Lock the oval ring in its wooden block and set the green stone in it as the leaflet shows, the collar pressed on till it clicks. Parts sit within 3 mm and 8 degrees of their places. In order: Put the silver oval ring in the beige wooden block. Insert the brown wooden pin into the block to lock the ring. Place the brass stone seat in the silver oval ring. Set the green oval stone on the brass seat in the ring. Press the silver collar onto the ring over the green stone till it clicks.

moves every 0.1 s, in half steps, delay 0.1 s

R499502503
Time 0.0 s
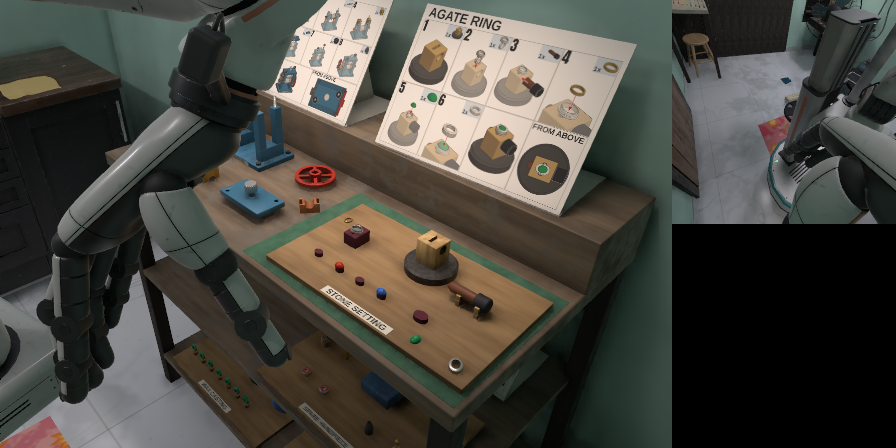C534 R468583326523591465403525502136t521485675i530648677m506649678r482650673l460647646e388525383

Ri499500500m500497500
Ri497500500m500473498r500485502l500497502
Ri494500500m501437479r501441491l502469509
Ri493500499m502422446r502416458l509424494
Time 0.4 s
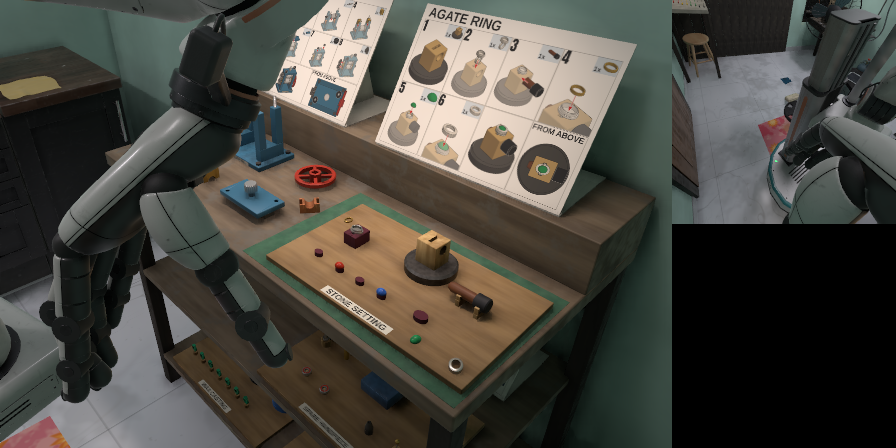C534 R468583326523591465403525502134t521485675i528648677m506633677r482641674l460645647e388525383

Rm503443439r503428424l511413455
Rm502476455r501466433l506444432
Rm501495482r501493463l502483451
Rm500498491r501500491l501500480
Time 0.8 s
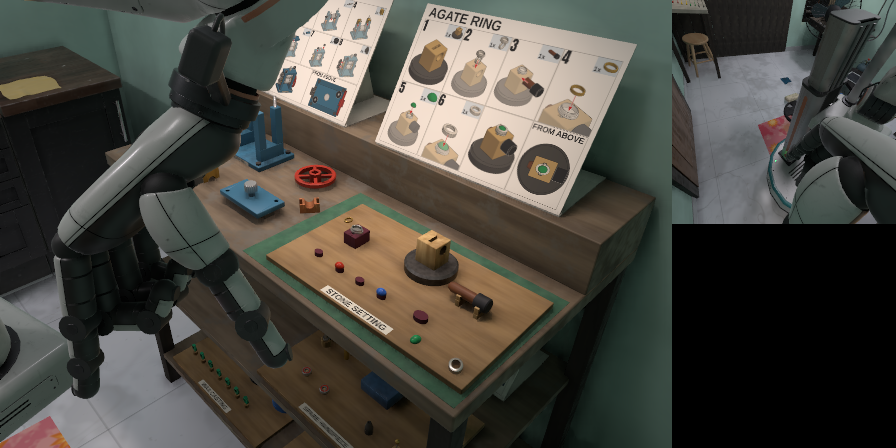C534 R468583326523591465403525502097t521484675i522643678m509562613r485557599l470553597e388525383

Ri499501500m500500494r501500497l501501493
R500502509503494501500t500506501i499496500m500500495
R502502514505486502500t500511501i500490500
R505504520510478502500t500513501i500488500
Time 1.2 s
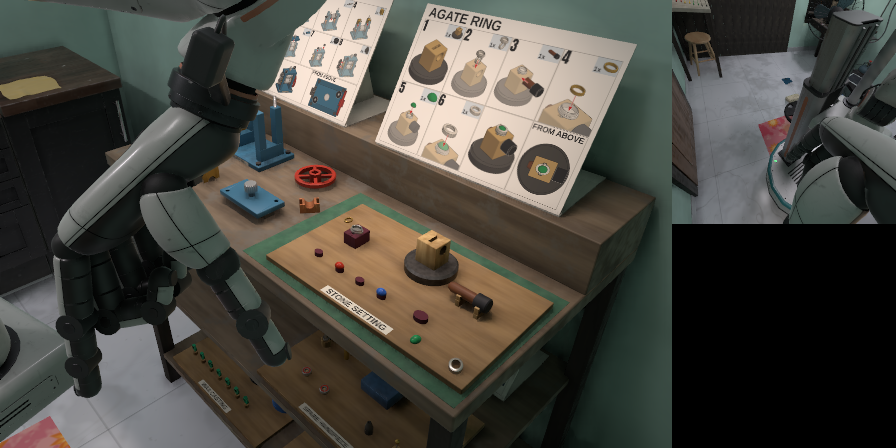C534 R468583327524592468403524498088t522490676i521638678m508562606r486557594l470555585e388525383

R507506525514472502500t500513500i500489500
R508506527516468501500t500513500i500488500
R507506530516466501500t500513500i500488500
R507506530516466501500t500513500i500489500
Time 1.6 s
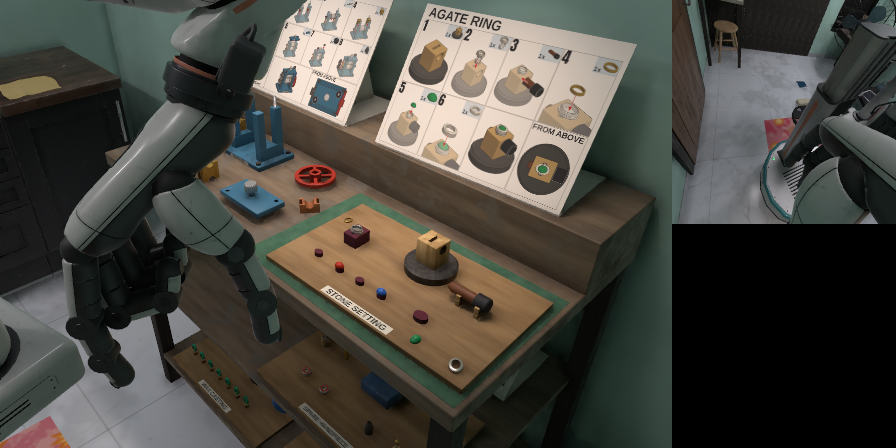C534 R470584332527595482405524481067t522505676i521624678m509562606r486557594l470555585e386524384

R510508531516466501500t500512500i500488495
R509506529516466501500t500510499i500488490
R510506531515466500500t500509494i501488482
R510506531515466500500t500510486i502489483
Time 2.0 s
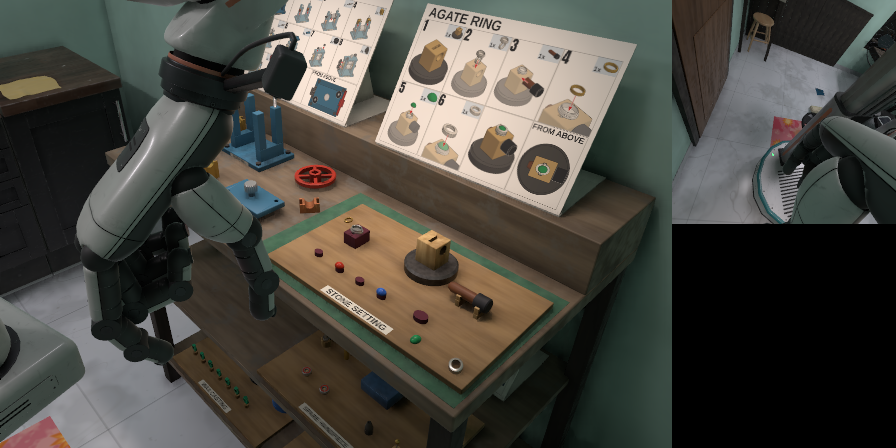C534 R472586339528596501412526460044t522519676i522608671m509562606r486557594l470555585e383523385

R510508531515464500500t500509484i502490489
R510508531515464500500t500503491i502490496
R511508532514466498500t501505490i500497499
R513508532513466499500t502509494i500496500
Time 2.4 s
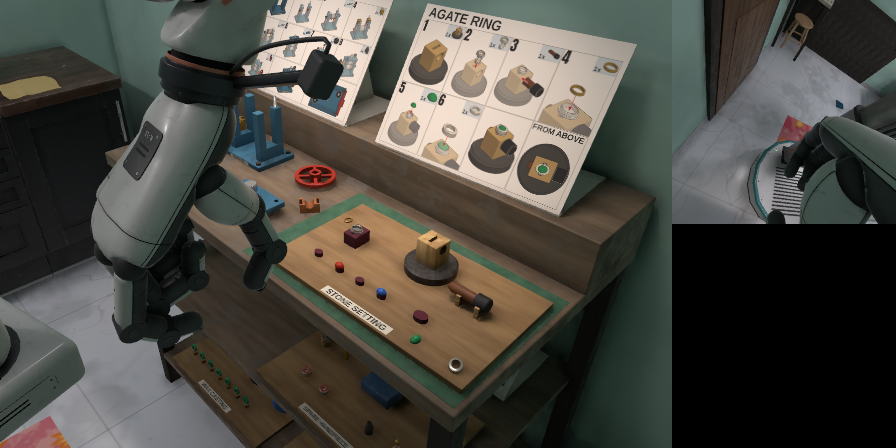C534 R475587346525595519426532441028t522529661i524595657m509562606r486557594l470555585e381523385

R513508532514464498500t502511495i500498500
R513508532514466498500t500500503i501497499m500500499
R511508532514466496500t500503500i502491496m500500496r500501497l501501497
R511510532514464496500t500498499i500499500m500500501r500501500l500500499
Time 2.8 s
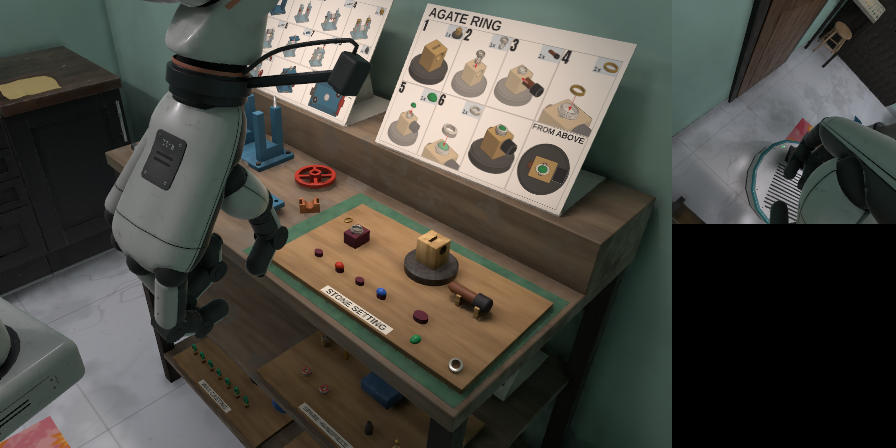C534 R477589353519592535444539427019t523536657i525593656m509562605r486557594l470555585e381523385

R511508532513466494500t500502498m500500501r500500501
R513510533511466495500t501505496i500497499m500501500r500500499l500500499
R514508535511464495500t501504499i500501500m500501501r500500501l501500501
R514510535513464494500m500500501
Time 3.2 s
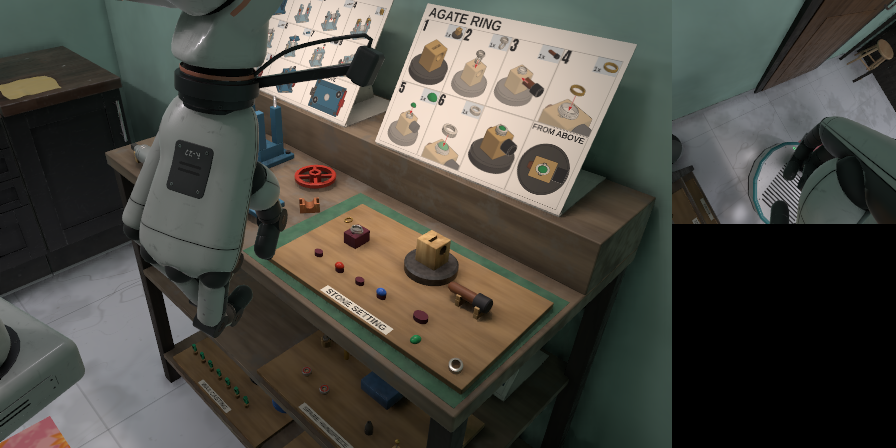C534 R480590361510588547466547419014t524540654i525589655m509562604r486557592l469555583e380523386

R512510536512466492500
R512510536512466492500t500500501
R513508538512466492500
R515510537512466492500
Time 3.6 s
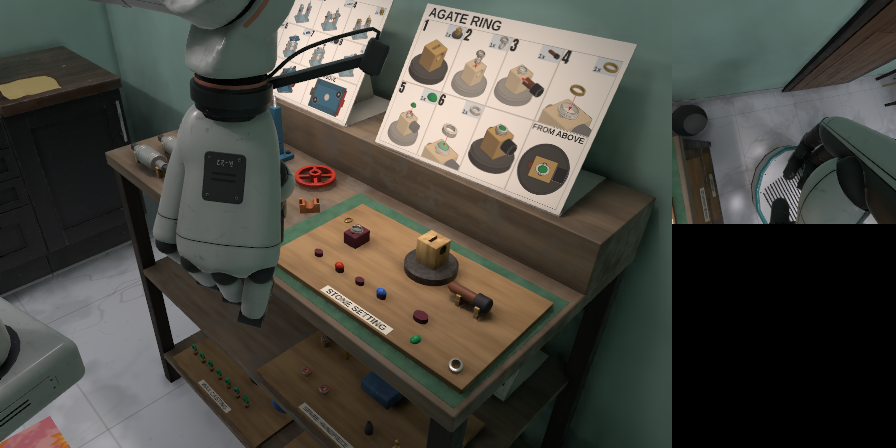C534 R483592369498582557494557418014t524541655i525592656m509562606r486557594l470555585e381523386

R513510538511466490500
R513508538510466489500
R514508540510466489500
R514510540510466489500
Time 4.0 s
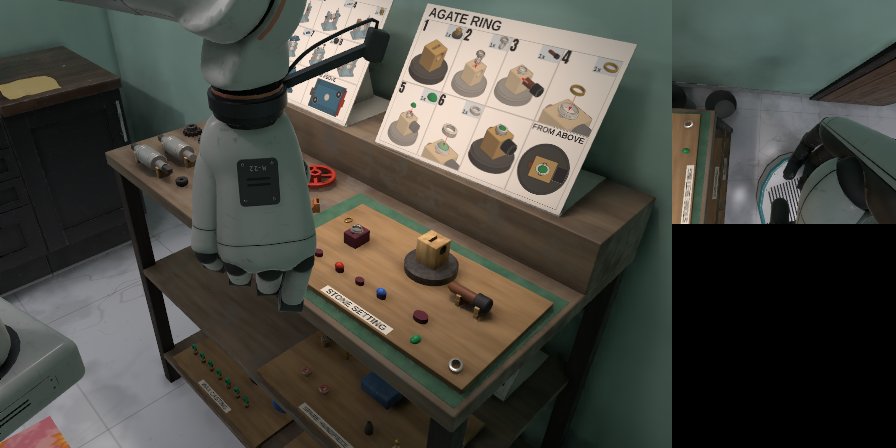C534 R485593376489579561516562423014t524541655i525592656m509562606r486557594l470555585e381523386

R514510540510466489500
R515510542509466487500
R516510543508466485500
R513510542508468485500
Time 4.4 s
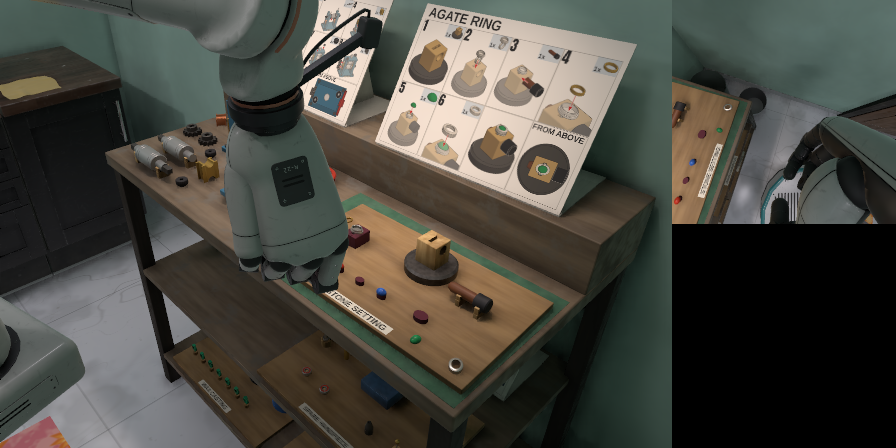C534 R488595385478576562541564435014t524541655i525592656m509562606r486557594l470555585e383523386

R513508542508468485500
R514510544508468485500
R515510546508468483500
R515510546507468481500
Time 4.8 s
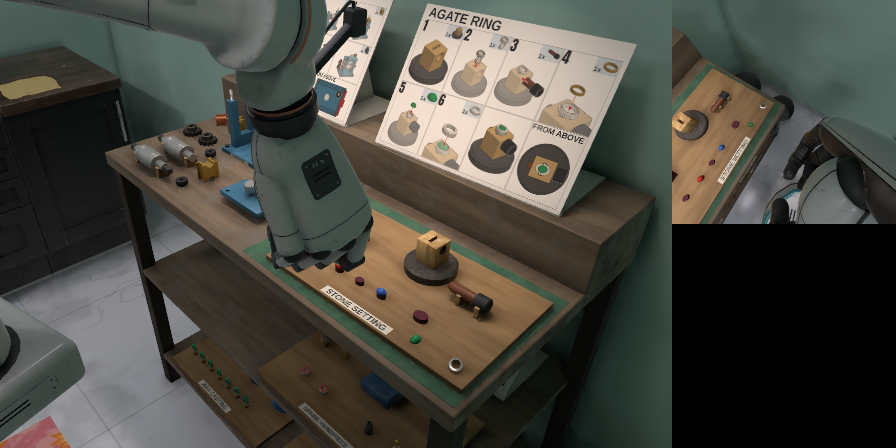C534 R491597394470575559562562452014t524541655i525592656m509562606r486557594l470555585e384524386

R512508545507468481500
R513508547507470481500
R514510549506470480500
R514510549506470480500
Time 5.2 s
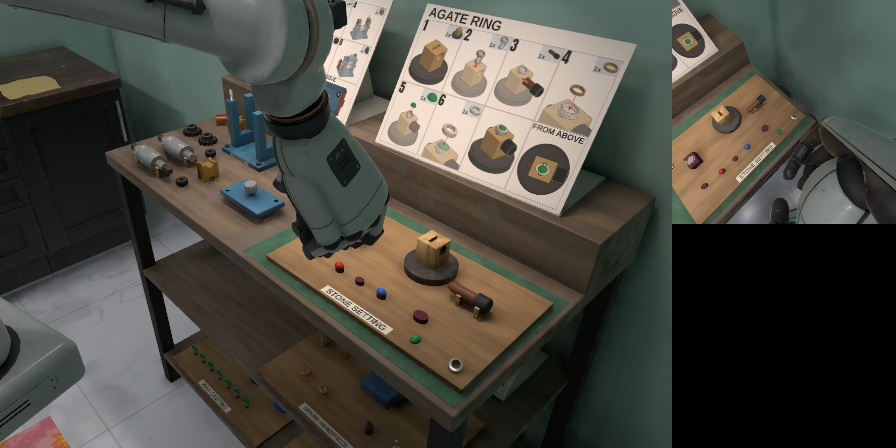C534 R494598403466577555579554473014t524541655i525592656m509562606r486557594l470555585e385524387

R512510550506470480500
R512510550505472478500
R513510551504472476500
R513508551504472476500
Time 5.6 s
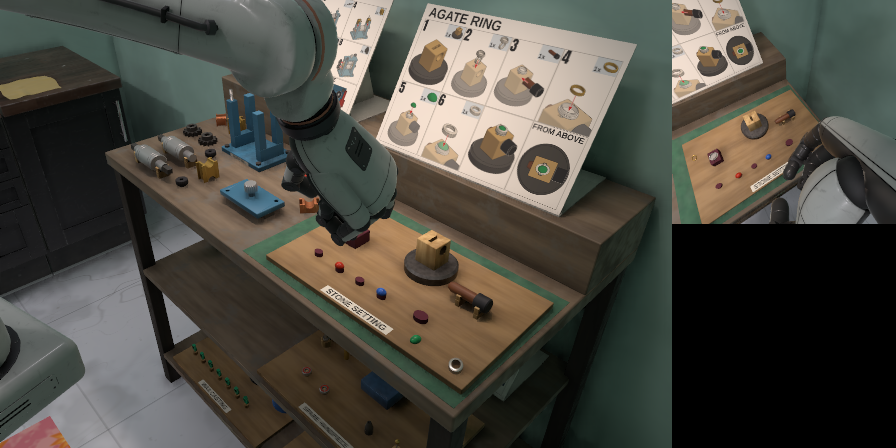C534 R497600412466580549591541495014t524541655i525592656m509562606r486557594l470555585e386524388

R513510551503472474500
R512510554501474473500
R511510557501474473500
R511510557501474473500
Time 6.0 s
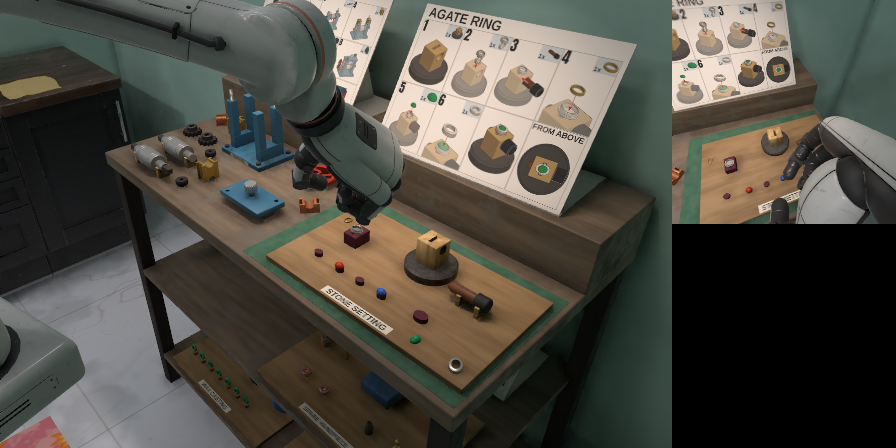C534 R500602423471586542596524516014t524541655i525592656m509562606r486557594l470555585e386524389

R513512556500476471500
R513512556500478471500
R512512558499478470500
R511512561496478469500
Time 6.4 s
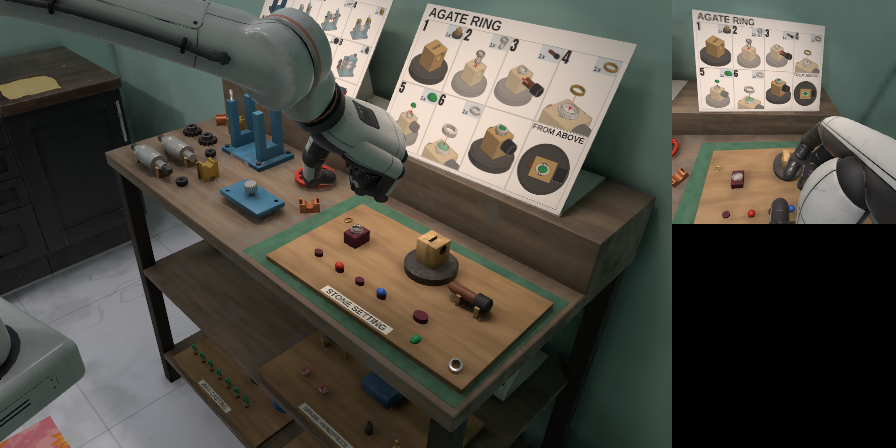C534 R504604436484592536593502537014t524541655i525592656m509562606r486557594l470555585e385524391

R511512561495478469500
R512512563494480468500
R513514565494482468500
R511514566491484467500
